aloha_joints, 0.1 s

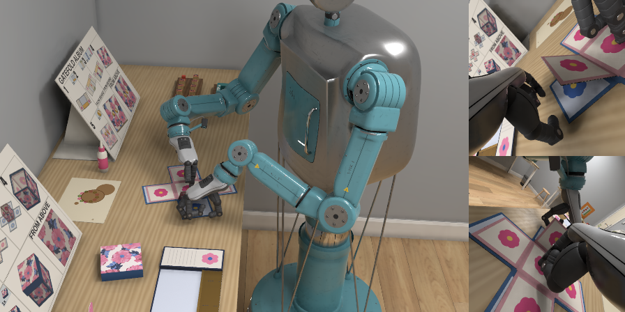R joints 24 20 -24 100 66 -77 -55, 424 -71 15, 3 22 -97, 11 97 22, 0, tips 21 44 80, 17 47 124, 6 44 75. L joints 21 13 -44 113 -10 -86 36, 445 79 6, 5 11 -99, -99 13 -3, 27, tips 16 -17 108, 16 -74 108, 6 -43 74. Torso joints 300. Base. Camera 857 1322 1040, -32 -78 -54, -93 36 3
[0.371, 0.219, -0.769, 1.974, -0.166, -1.510, 0.624, 0.28, 0.016, -0.017, 0.108, 0.016, -0.074, 0.108, 0.006, -0.043, 0.074, 0.414, 0.344, -0.421, 1.746, 1.151, -1.337, -0.964, 0.00, 0.021, 0.044, 0.080, 0.017, 0.047, 0.124, 0.006, 0.044, 0.075, 0.300, 0.000, 0.000, 0.000]

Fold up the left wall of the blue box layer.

[0.371, 0.220, -0.769, 1.969, -0.166, -1.503, 0.626, 0.27, 0.016, -0.019, 0.107, 0.016, -0.072, 0.108, 0.006, -0.043, 0.074, 0.412, 0.342, -0.426, 1.734, 1.142, -1.332, -0.971, 0.00, 0.022, 0.044, 0.081, 0.016, 0.053, 0.126, 0.006, 0.043, 0.075, 0.299, 0.000, 0.000, 0.000]
